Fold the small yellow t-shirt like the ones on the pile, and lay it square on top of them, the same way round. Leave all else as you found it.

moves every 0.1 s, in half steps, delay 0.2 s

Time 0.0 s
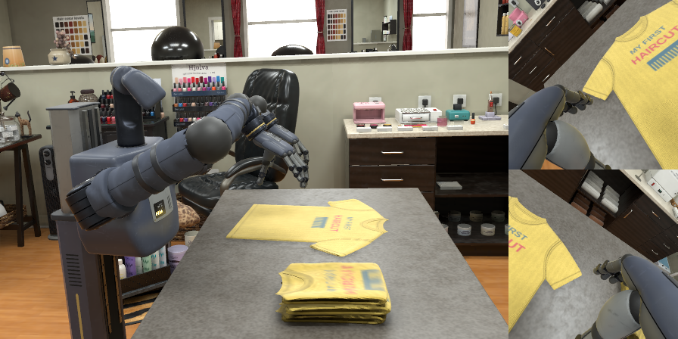C513 R515588592500600500596500472096t515488623i521606624m504606625r487607622l472604602e475547519 L525601700500600500404500528096t515512623i521394624m504394625r487393622l472396602e448604734

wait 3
Re503496499 Le496496499
hold
R500502500e504490498 Le491494499
Re504488498 Le489492498
Re504486498 Le487488498
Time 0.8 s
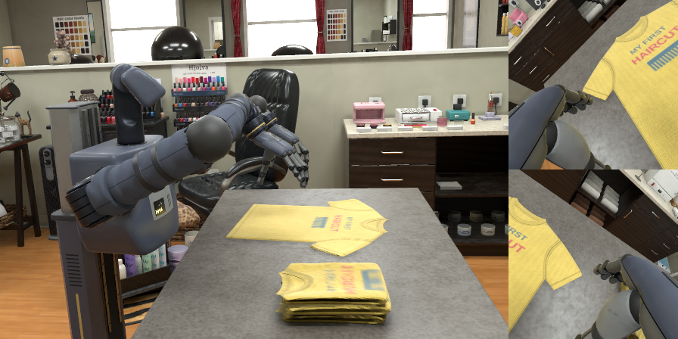C513 R515588592500600500596500472096t515488623i521606624m504606625r487607622l472604602e475546519 L525601700500600500404500528096t515512623i521394624m504394625r487393622l472396602e447603734

Re506488499 L498502499e487488498
Re507486497 Le485486497
Re507484497 Le483484496
Re507482497 Le483482496
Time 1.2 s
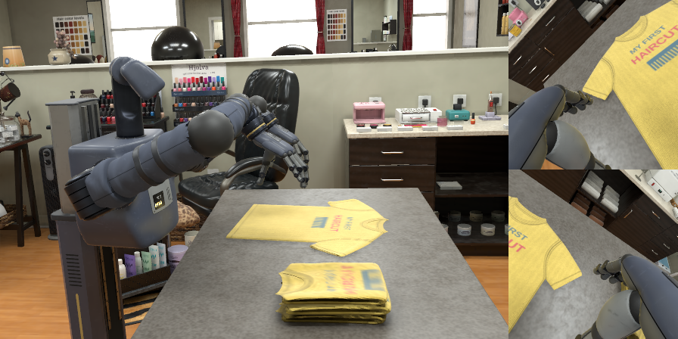C513 R515588592500600500596500472096t515488623i521606624m504606625r487607622l472604602e476543519 L525601700500600500404500528096t515512623i521394624m504394625r487393622l472396602e445601734

Re508480498 Le482480495
Re508478498 Le482478495
Re508478498 Le480476494
R498502499e508480498 L500502500e480474494
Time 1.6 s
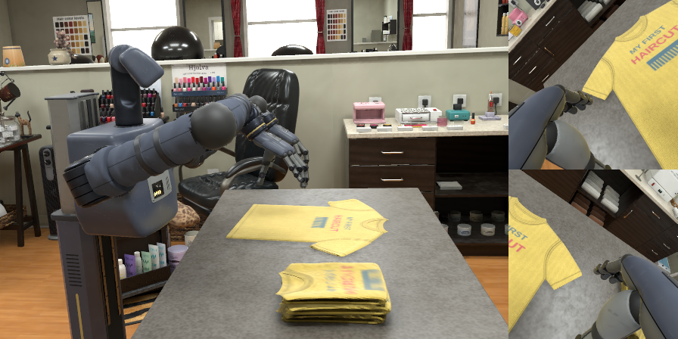C513 R515588592500600500596500473096t515488623i521606624m504606625r487607622l472604602e478540519 L525601700500600500404500528096t515512623i521394624m504394625r487393622l472396602e441597733

Re507478500 Le480472494
Re507478500 Le480472494
Re509478501 Le480472494
Re509478501 Le481470492
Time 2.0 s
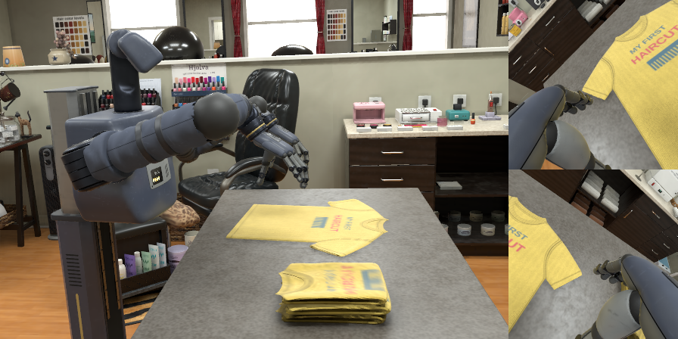C513 R515589592500600500596500472096t515488623i521606624m504606625r487607622l472604602e479535519 L525602700500600500404500528096t515512623i521394624m504394625r487393622l472396602e437591732

Re508478503 Le481468492
Re508478503 Le483468493
Re508478503 Le483468493
Re508478503 Le484468495
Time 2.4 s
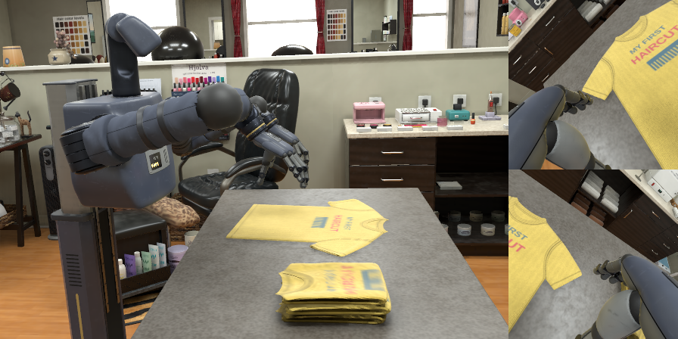C513 R515589592500600500596500472096t515488623i521606624m504606625r487607622l472604602e481530519 L525602700500600500404500528096t515512623i521394624m504394625r487393622l472396602e433585730

Re507480504 Le486468493
Re507480504 Le487468494
Re505480503 Le487468494
Re505482503 Le487468494
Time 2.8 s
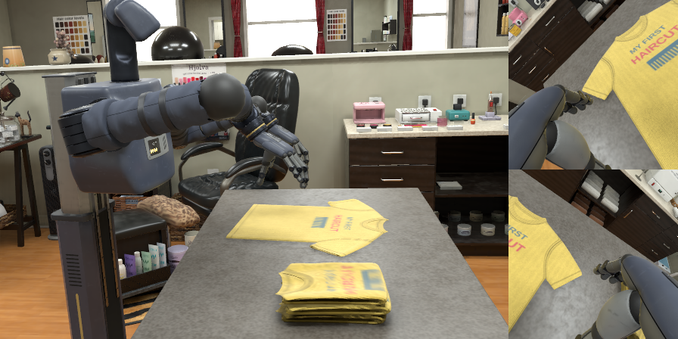C513 R515589592500600500596500473096t515488623i521606624m504606625r487607622l472604602e483526519 L525602700500600500404500528096t515512623i521394624m504394625r487393622l472396602e430578729

R500498500e505482503 L500498500e490468493
Re505482503 Le490468493
Re505482503 Le492470495
Re505486503 Le492474495
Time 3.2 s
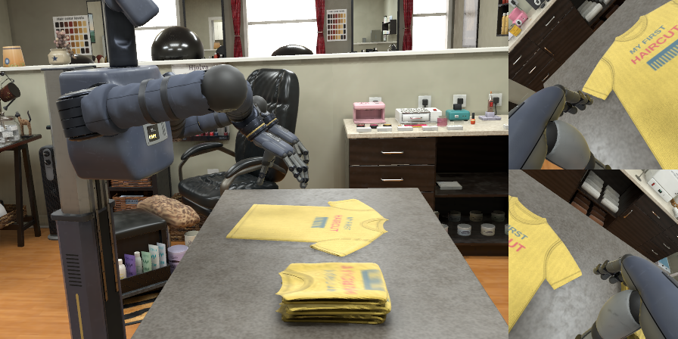C513 R515589592500600500596500473096t515488623i521606624m504606625r487607622l472604602e484522520 L525601700500600500404500528096t515512623i521394624m504394625r487393622l472396602e428571728

Re503488502 Le493478496
Re503488502 Le495480497
R500498500e502490501 L498498499e497484498
Re502492501 Le497486498
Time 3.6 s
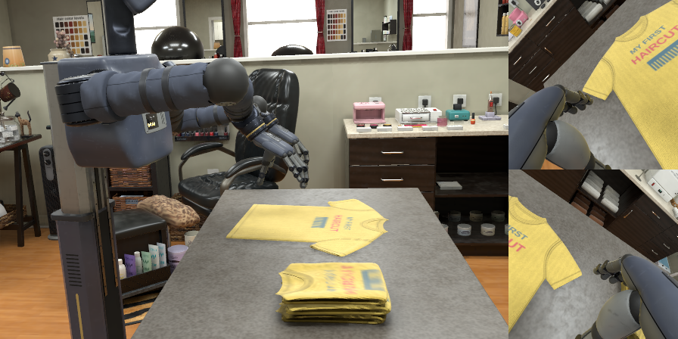C513 R515589592500600500596500472096t515488623i521606624m504606625r487607622l472604602e485518521 L525601700500600500404500528096t515512623i521394624m504394625r487393622l472396602e426565727

hold
Re502494501 Le498492499
hold
hold
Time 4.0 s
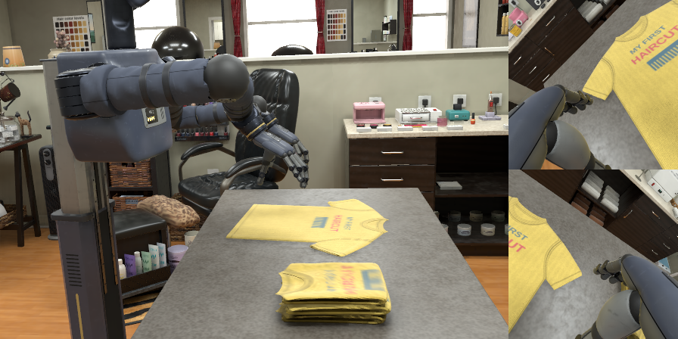C513 R515589592500600500596500472096t515488623i521606624m504606625r487607622l472604602e485517522 L525601700500600500404500528096t515512623i521394624m504394625r487393622l472396602e426562726

hold
hold
B501500502
B503500511
B507500524
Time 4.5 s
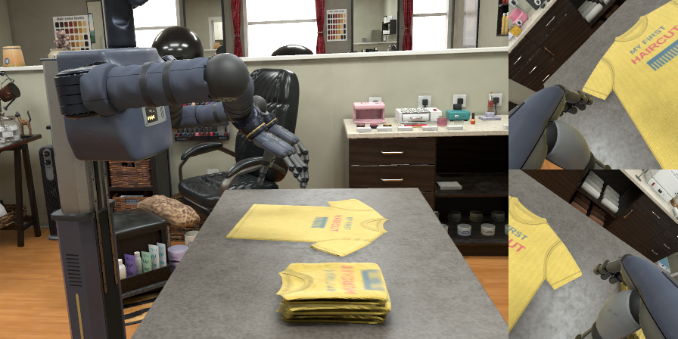C513 R515589592500600500596500472096t515488623i521606624m504606625r487607622l472604602e485516522 L525601700500600500404500528096t515512623i521394624m504394625r487393622l472396602e425562726

L501500503 B512500537
B515501548
R503500502 L501502503 B518501559
B521501567
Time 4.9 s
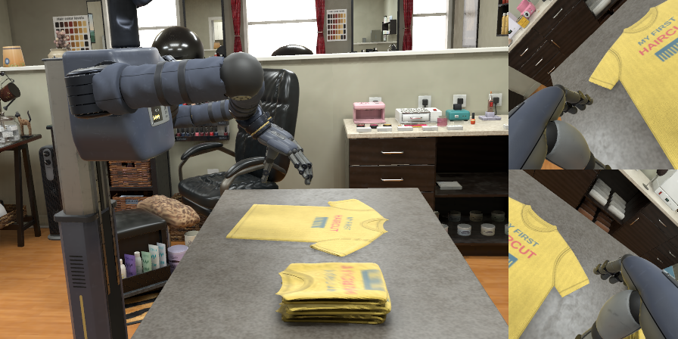C513 R519588600500600500598500480096t515488623i521606624m504606625r487607622l472604602e493516526 L521601708500600500402500520096t515512623i521394624m504394625r487393622l472396602e421562726

B523502572
R499500502 B524502577
L499500502 B525502578
B524502576
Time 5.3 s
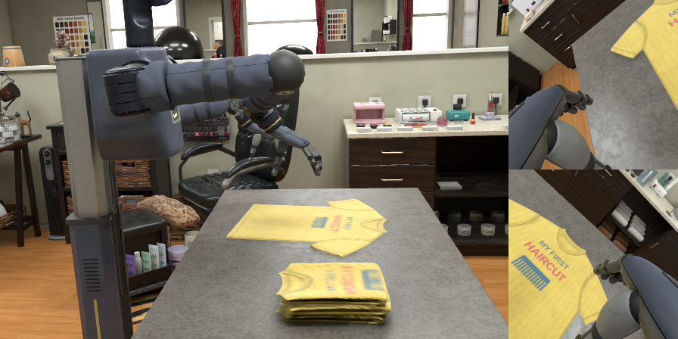C513 R527588622500600500600500500096t515488623i521606624m504606625r487607622l472604602e515516543 L506601728500600500400500500096t515512623i521394624m504394625r487393622l472396602e405562725

B523502573
B521501567
B519501560
L501498498 B516501551
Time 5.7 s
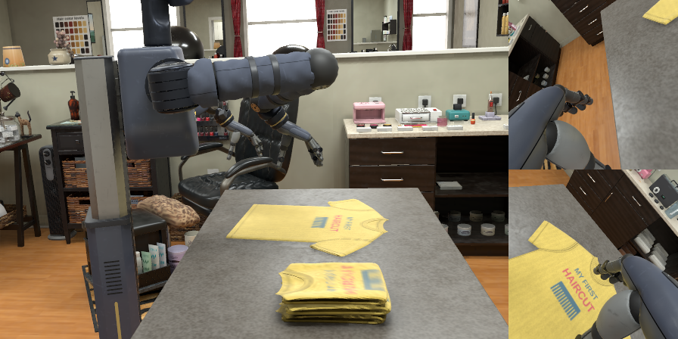C513 R530588647500600500597500523096t515488623i521606624m504606625r487607622l472604602e536516568 L486601746500600500403500478096t515512623i521394624m504394625r487393622l472396602e388562720

B513501540
R499498497 L501498498 B509500527
L502498497 B504500514
R501498496 L502498497
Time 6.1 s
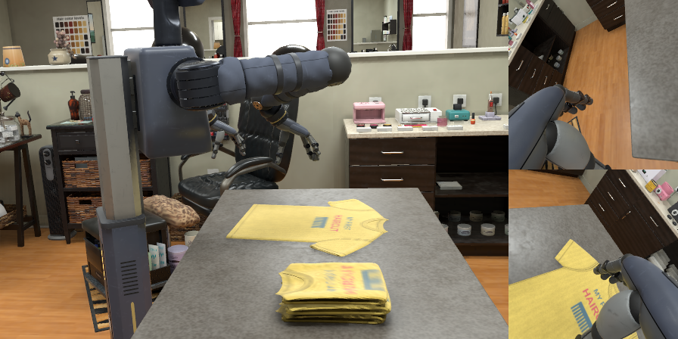C513 R529588663500600500593500536096t515488623i521606624m504606625r487607622l472604602e547516587 L472601754500600500407500464096t515512623i521394624m504394625r487393622l472396602e378562715

hold
hold
hold
hold
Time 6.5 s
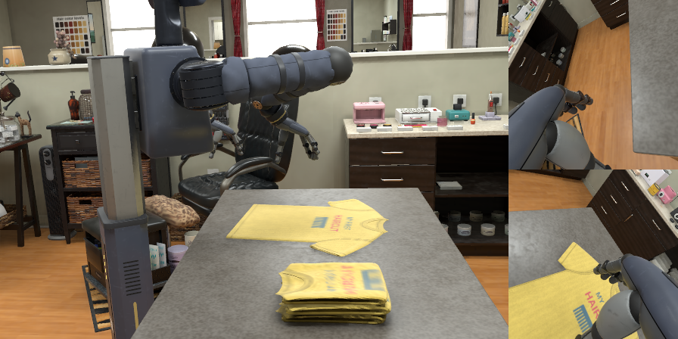C513 R529588663500600500593500537096t515488623i521606624m504606625r487607622l472604602e549516590 L471601755500600500407500463096t515512623i521394624m504394625r487393622l472396602e376562714

hold
R496502499501502506500
R490508501502504511500
R486514503502506518500e503510495
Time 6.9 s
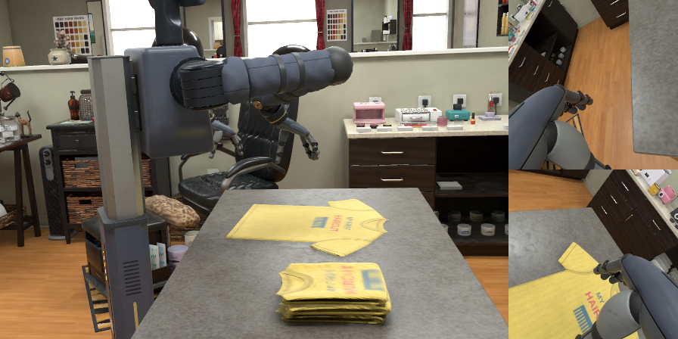C513 R529588664500600500593500537096t515488623i521606624m504606625r487607622l472604602e549516590 L471601755500600500407500463096t515512623i521394624m504394625r487393622l472396602e376562714

R480518506504508527500e503510492 Le500500500
R473520509506512535500e504514491
R466520511508516543500e504524486 Le499498502
R460514517510518550500e507526483
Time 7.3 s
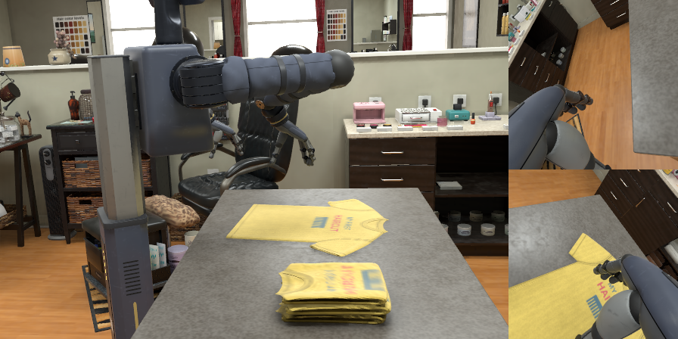C513 R524592665484599503593515532096t515488623i521606624m504606625r487607622l472604602e549518589 L471602755500600500407500463096t515512623i521394624m504394625r487393622l472396602e376561714

R455514521513522556500e507530478
R455502528514528562500e506534476
R459490537517536569500e505538474 Le501504498
R466480545521540574500e505540470
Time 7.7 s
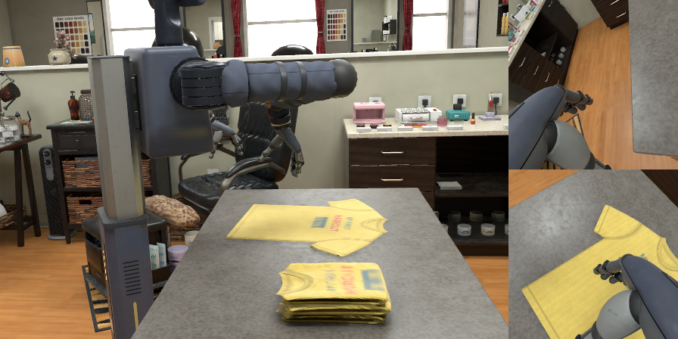C513 R514594669449585515586547521096t515488623i521606624m504606625r487607622l472604602e551524585 L471601755500600500407500463096t515512623i521394624m504394625r487393622l472396602e376561715

R479466553523546577500e504544469
R501450560526554581500e502542468
R529442565528562585500e501546462
R564436563528570588500e499550458
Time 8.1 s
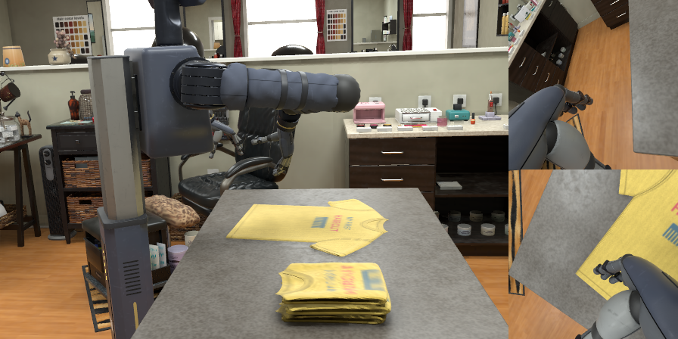C513 R507587681423544546553584509096t515488623i521606624m504606625r487607622l472604602e551532580 L471601755500600500407500463096t515512623i521394624m504394625r487393622l472396602e376562714

R602436555530578589500e495552456
R643444541530584589500e492552457
R680460520529590591500e489552455
R711484492527596590500e487550454
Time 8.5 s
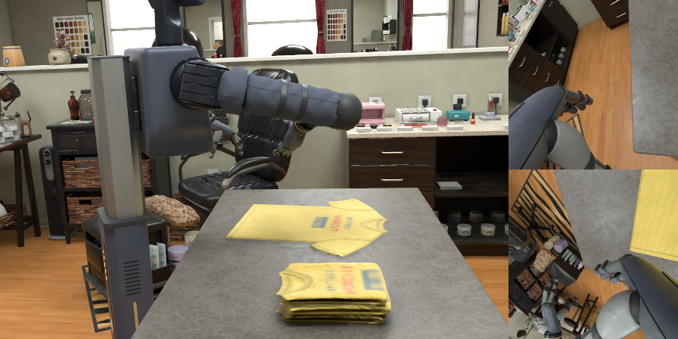C513 R524572695450485585498599516096t515488623i521606624m504606625r487607622l472604602e551542572 L471601755500600500407500463096t515512623i521394624m504394625r487393622l472396602e376562714

R715508464523596589500e487546458
R684518453521584588500
R638514461521568588500
R596510474521556588500
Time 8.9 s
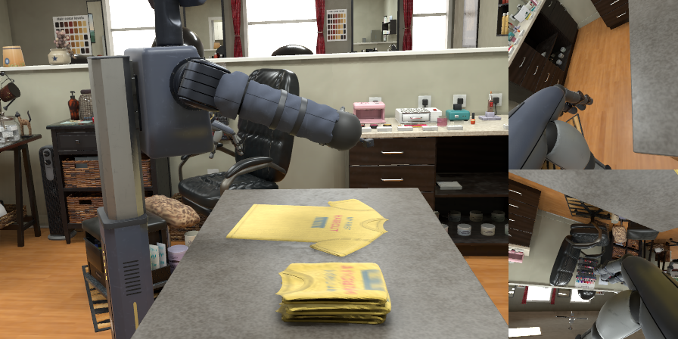C513 R570569692532462587459577549096t515488623i521606624m504606625r487607622l472604602e549552563 L471601755500600500407500463096t515512623i521394624m504394625r487393622l472396602e376562714

R565510488522546586500e494512513
R543514497522538586500e491518518
R526520500522534586500e492514519
R513522502521530585500e495508518
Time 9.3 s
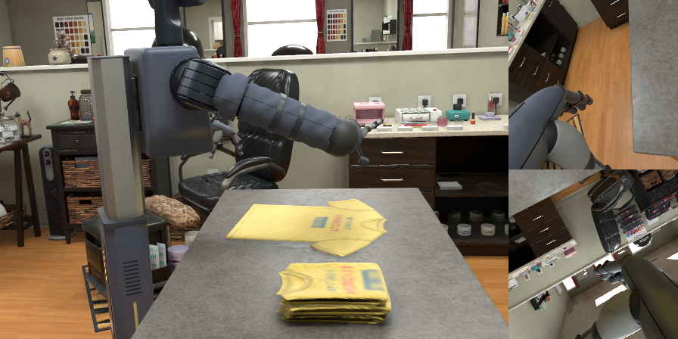C513 R591572687579488560446535577096t515488623i521606624m504606625r487607622l472604602e547556563 L471601755500600500407500463096t515512623i521394624m504394625r487393622l472396602e376562714

R503528502518528581500
R501532498515528579500
R506540487509530578500e495508511
R512548474504532574500e494512506
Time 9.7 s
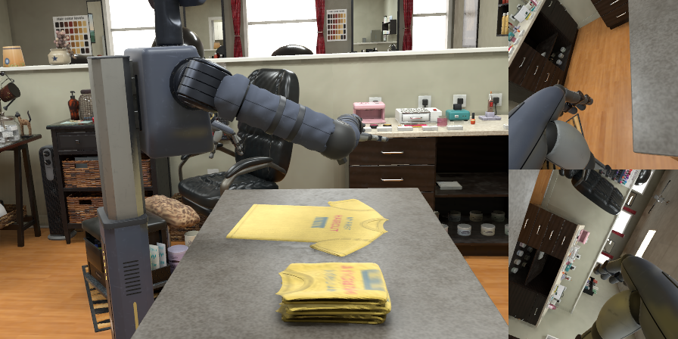C513 R594579686584533543457492590096t515488623i521606624m504606625r487607622l472604602e546558567 L471601755500600500407500463096t515512623i521394624m504394625r487393622l472396602e376562714

R512558463499534571500e493512503
R514564449494534568500e495510497
R512566438490532563500e494512491
R507564431486530558500e494512487
